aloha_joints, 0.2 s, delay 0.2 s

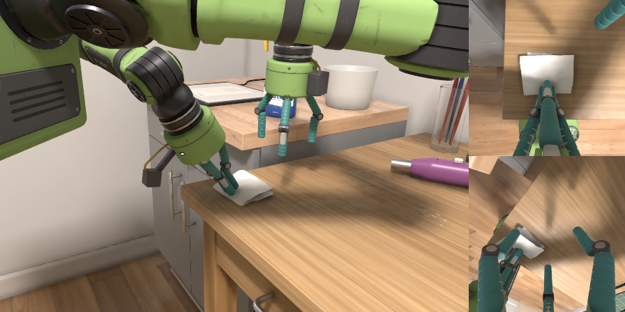R joints 52 79 -50 122 85 -92 -172, 385 -344 80, 5 3 -100, 53 -85 0, 92. L joints 84 -22 -107 96 -131 70 -67, 315 -261 16, 37 -38 -85, -33 -91 27, 2. Torso joints 619. Camera -271 -408 286, 92 22 -33, 24 -97 1
[1.458, -0.380, -1.861, 1.670, -2.278, 1.217, -1.171, 0.02, 0.900, 1.386, -0.865, 2.122, 1.488, -1.610, -3.005, 0.90, 0.619]

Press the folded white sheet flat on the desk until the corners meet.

[1.492, -0.365, -1.807, 1.724, -2.241, 1.266, -1.171, 0.00, 0.900, 1.385, -0.865, 2.120, 1.489, -1.610, -3.006, 0.90, 0.619]
